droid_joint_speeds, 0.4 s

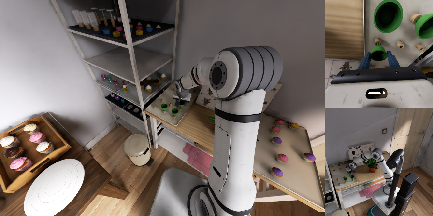R joints -29 26 108 -18 30 43, 574 242 86, 34 1 -94, -1 100 0, 48. Torso joints 390. Base. Camera -1 178 641, 64 23 -74, 34 -94 0

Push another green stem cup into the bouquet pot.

[0.07, -0.32, -0.10, 0.23, 0.37, -0.19, 0.66, 0.000, 0.000, 0.000, 0.000]
